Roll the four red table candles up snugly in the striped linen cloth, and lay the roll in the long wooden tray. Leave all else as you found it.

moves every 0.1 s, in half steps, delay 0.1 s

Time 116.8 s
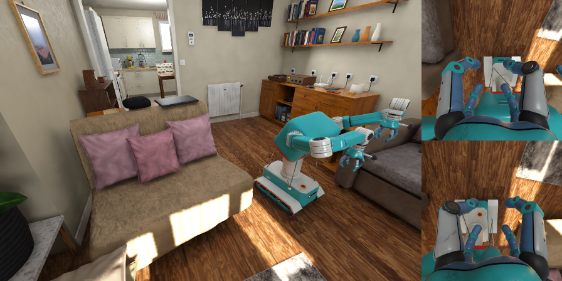C527 R705660468500600500403500525062t500462623i538500623m500538623r462500623e637613447 L768628498500600501475500403056t500535623i534500623m500466623r466500623e813608543

R501480504498500499500e502492501 L499482502e497482505
R501472504e501488502 L499474502e495478503
R501470502e499482504 L499470502e493472506
R498466501e498476507 L499468502500500500500e494468508
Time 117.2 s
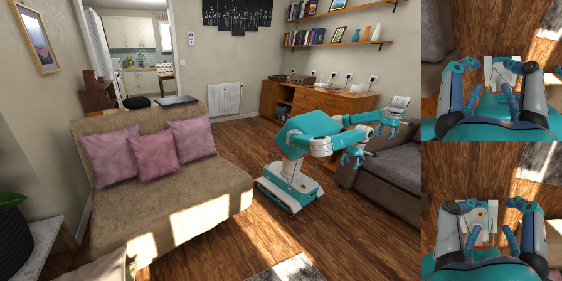C527 R706657468500600499403501525062t500462623i538500623m500538623r462500623e637611447 L768625498500600500475500403056t500535623i534500623m500466623r466500623e812604544

R499458502e498468509 L497458503498500499500e492460510
R499450502e499462511 L497450503e490456509
R500448500e497460511 L501448502e490456509
R501446502e497458511 L501444502e488452509
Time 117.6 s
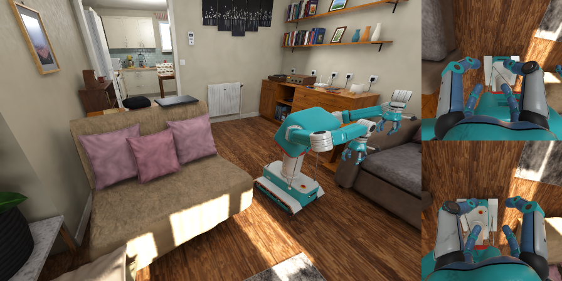C527 R706647468500600499403501525063t500462623i538500623m500538623r462500623e637604449 L768615498500600499475500403056t500535623i534500623m500466623r466500623e810595546

R499450502e497460511 L499448502e488454509
R498458501e496466509 L498460501e491462506
R500458500e498464509 L498460501e491462506
R501454502e497460511 L499454502e490456509
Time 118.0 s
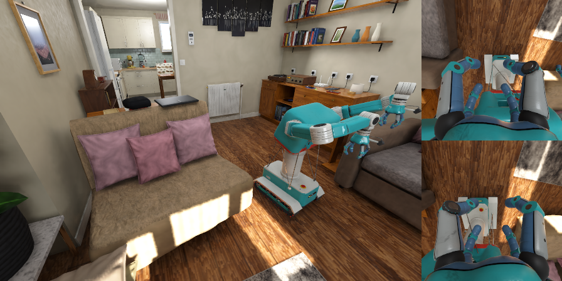C527 R705637468500600499403500525063t500462623i538500623m500538623r462500623e636595451 L768605498500600500475500403056t500535623i534500623m500466623r466500623e808586548

R499462502e496466509 L499460502e492462508
R500470500e498472507 L500470500e495468505
R500458500e498464509 L500460500e494462508
R499450502e497456511 L499450502e490454509
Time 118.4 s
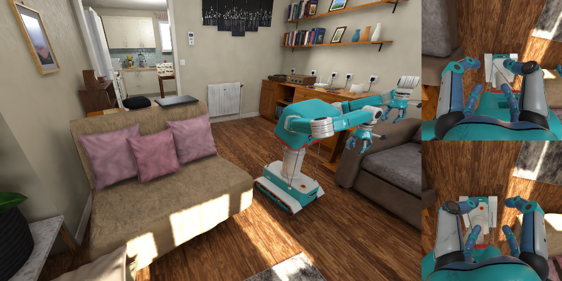C527 R706629468500600499403500525063t500462623i538500623m500538623r462500623e636587453 L768597498500600500475500403056t500535623i534500623m500466623r466500623e806577550

R499458502e496462509 L499458502e492458508
R501462502e498464509 L500460500e493462506
R501454502e498458509 L501454502e491458506
R499454502e496458509 L499454502e492456508
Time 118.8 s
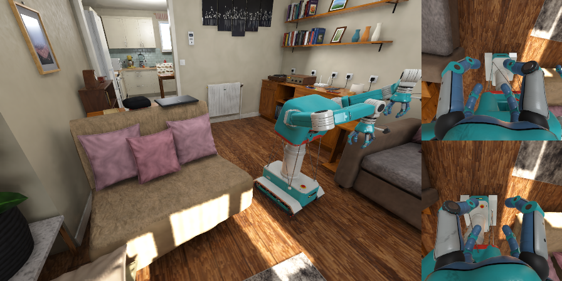C527 R706621468500600499403500525063t500462623i538500623m500538623r462500623e635578456 L768589498500600500475500403056t500535623i534500623m500466623r466500623e804567552

R498458501e496462509 L498460501e491458506
R500464500e498466507 L500464500e493464506
R501462502e498466507 L501462502e493464506
R499462502e498466507 L499462502e493464506
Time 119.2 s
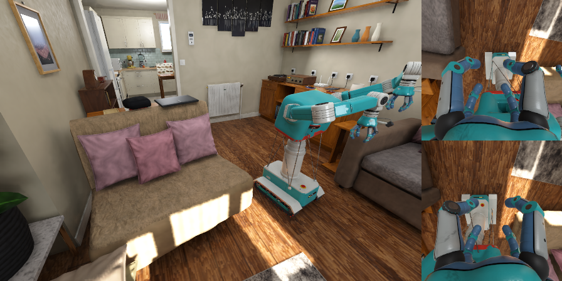C527 R706611468500600499403500525063t500462623i538500623m500538623r462500623e635570457 L768579498500600500475500403056t500535623i534500623m500466623r466500623e802558553

R498462501e498468507 L499462502e493464504
R500464500e498468507 L500464500e495466503
R501460502e500464506 L501460502e493462504
R499460502e498464507 L499460502e493462504
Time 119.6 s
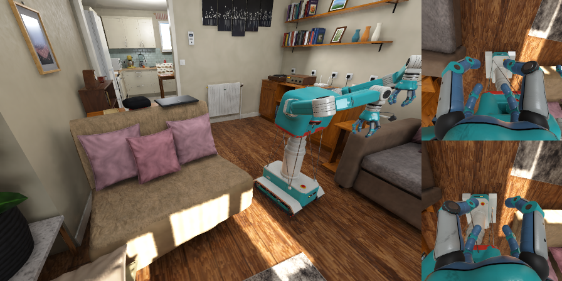C527 R706604468500600499403501525063t500462623i538500623m500538623r462500623e635562459 L768572498500600500475500403056t500535623i534500623m500466623r466500623e800550554

R499462502e498466507 L499462502e495464503
R500462500e500466506 L500462500e495462503
R500458500e500462506 L500458500e493458504
R499456502e498462507 L499456502e493458504
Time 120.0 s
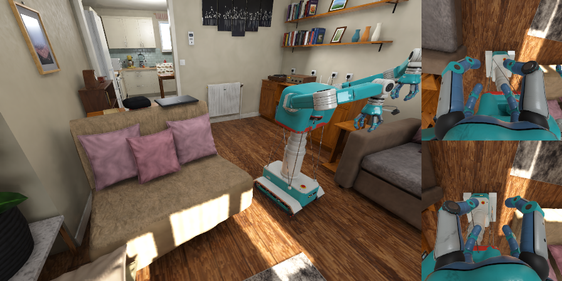C527 R706595468500600499403501525063t500462623i538500623m500538623r462500623e635554460 L768563498500600500475500403056t500535623i534500623m500466623r466500623e799542555

R499460502e500464506 L499458502e493462504
R499466502e499470504 L500466500e494468502
R500468500e499470504 L500468500e496468501
R500462500e499466504 L498462501e497464503
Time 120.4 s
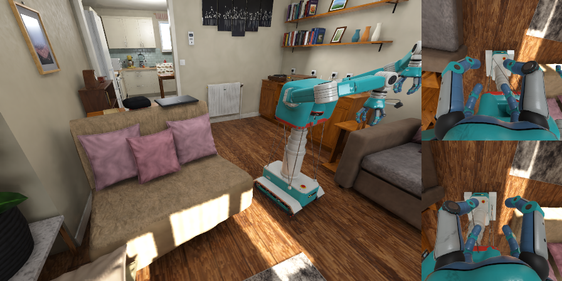C527 R706588468500600499403501525063t500462623i538500623m500538623r462500623e634546462 L768556498500600500475500403056t500535623i534500623m500466623r466500623e797534556

R499454502e499460504 L499454502500500500500e495458503
R499454502e499458504 L499454502e495456503
R498454501e499458504 L499454502e493456504
R500460500e501464504 L500460500e495460503
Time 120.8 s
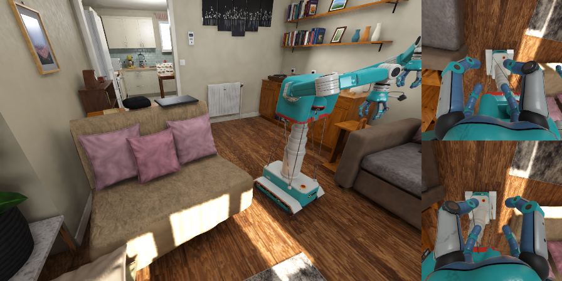C527 R706579468500600499403501525063t500462623i538500623m500538623r462500623e634538463 L768548498500600500475500403056t500535623i534500623m500466623r466500623e796524557

R501460502e501466504 L500460500e494462502
R501462502e501466504 L499462502e496464501
R498462501e501468502 L499464502e496466501
R498466501e501470502 L500466500501500502500e498466501
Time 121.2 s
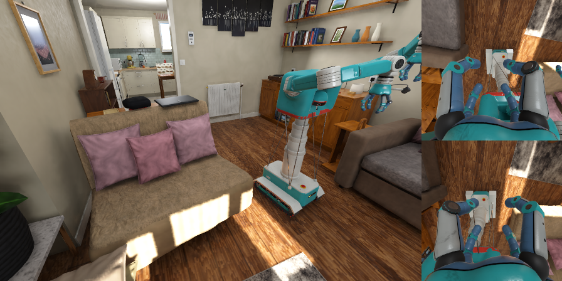C527 R706571468500600499403501525063t500462623i538500623m500538623r462500623e635530464 L768539498500600500475500403056t500535623i534500623m500466623r466500623e795516557

R499470502e500470500 L500470500e501468502
R501476502502500499500e500478500 L499476502e501474502
R499484502e500490500 L499484502e500486500
hold
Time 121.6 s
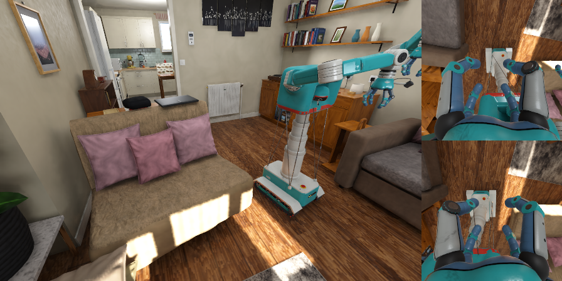C527 R706564468500600500403500525063t500462623i538500623m500538623r462500623e634524464 L768532498499600500475500403056t500535623i534500623m500466623r466500623e795509558

hold
hold
hold
hold
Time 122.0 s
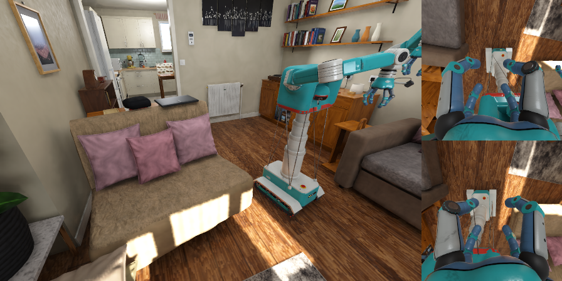C527 R706564468500600500403500525063t500462623i538500623m500538623r462500623e634523464 L768532497499600500475500403056t500535623i534500623m500466623r466500623e795509557

hold
B499500500
B496500500
B493500500
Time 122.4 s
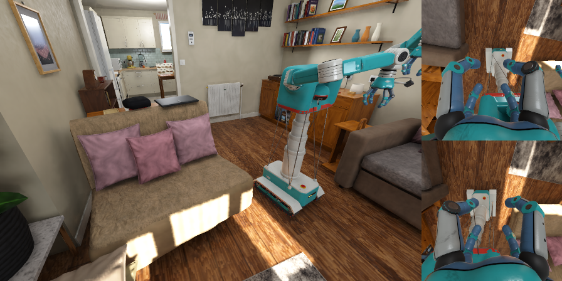C527 R706564468500600500403500525063t500462623i538500623m500538623r462500623e634523464 L768532497499600500475500403056t500535623i534500623m500466623r466500623e795509558

B490500500
B486500500
B482500500
R499496502 B478500501
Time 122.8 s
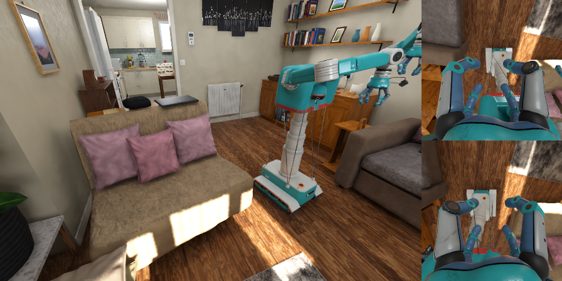C527 R703564473500600500403500525063t500462623i538500623m500538623r462500623e632523468 L765532502499600500475500403056t500535623i534500623m500466623r466500623e792509562

B475500501
B472500501
B468500501
B465500501
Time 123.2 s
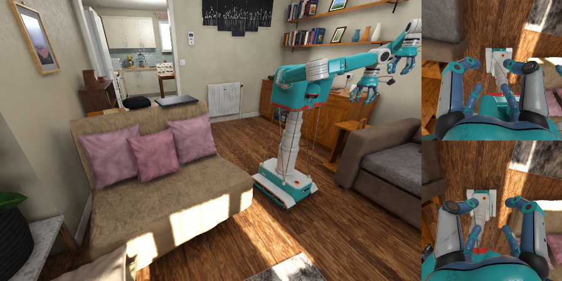C527 R697564483500600500403500525063t500462623i538500623m500538623r462500623e627523478 L759532512499600500475500403056t500535623i534500623m500466623r466500623e787508571

B462500501
B459500502
B455500502
B452500501
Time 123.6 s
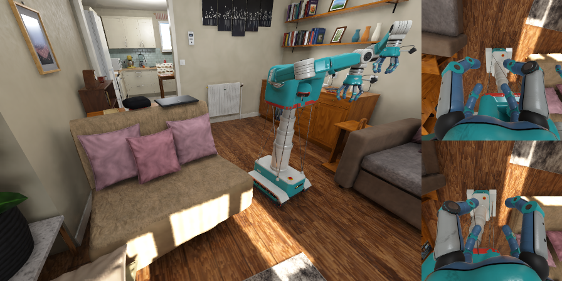C527 R690564496500600500403500525063t500462623i538500623m500538623r462500623e618523492 L752532525499600500475500403056t500535623i534500623m500466623r466500623e779509585

B450500501
B448500501
B445500501
B442500501
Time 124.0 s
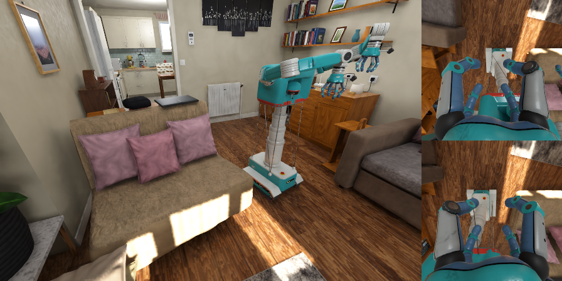C527 R677564517500600500403500525063t500462623i538500623m500538623r462500623e607523511 L739532547499600500475500403056t500535623i534500623m500466623r466500623e767508605

B440500501
B438500501
B436500501
B434500501
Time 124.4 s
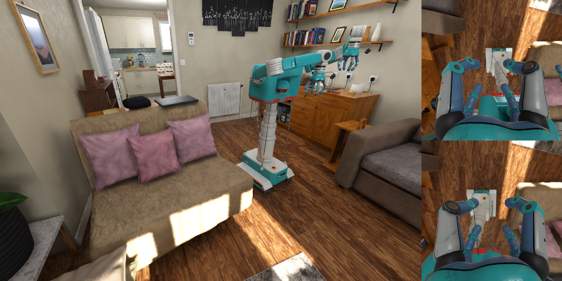C527 R664564541500600500403500524063t500462623i538500623m500538623r462500623e594523533 L726532570499600500475500403056t500535623i534500623m500466623r466500623e754508628

B432500501
B431500501
B429500501
B428500502
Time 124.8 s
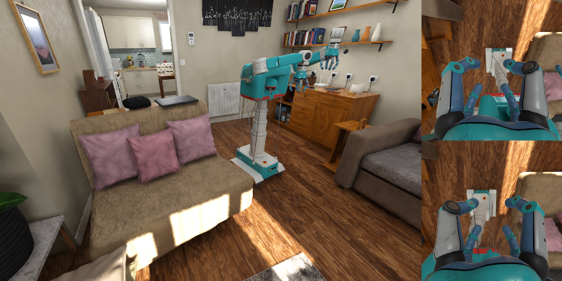C527 R650564563500600500403500524063t500462623i538500623m500538623r462500623e579523559 L712532593499600500475500403056t500535623i534500623m500466623r466500623e739508653

B427500502
B427500501
B426500501
B425500501
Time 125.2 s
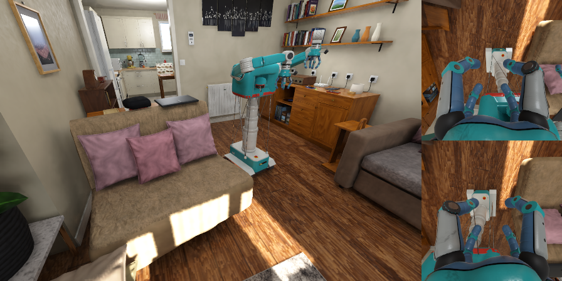C527 R634564591500600500403500524063t500462623i538500623m500538623r462500623e563523586 L696532621499600500476500403056t500535623i534500623m500466623r466500623e722508681

B425500501
B425500501
B424500501
B425500501
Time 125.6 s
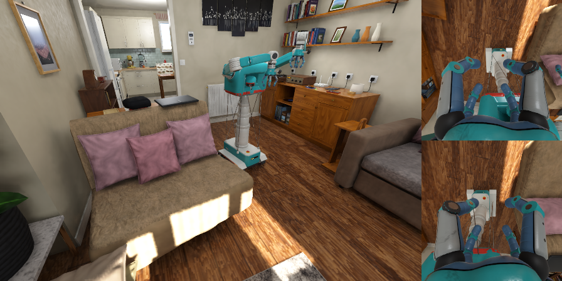C527 R615564623500600500403500524063t500462623i538500623m500538623r462500623e546523615 L677532653499600500476500403056t500535623i534500623m500466623r466500623e705508710

B425500502
B426500502
B427500501
B427500501
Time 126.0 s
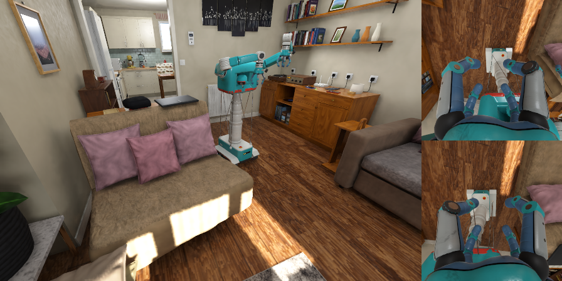C527 R598564651500600500403500524063t500462623i538500623m500538623r462500623e529523643 L660532682499600500476500403056t500535623i534500623m500466623r466500623e688509739

B428500501
B430500501
B431500502
B433500502
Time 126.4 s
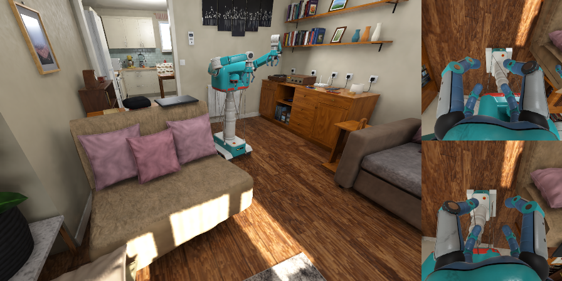C527 R582563678500600500403500523063t500462623i538500623m500538623r462500623e513523670 L644532709499600500476500403056t500535623i534500623m500466623r466500623e671508766

B435500501
B436500501
B438500502
B440500502
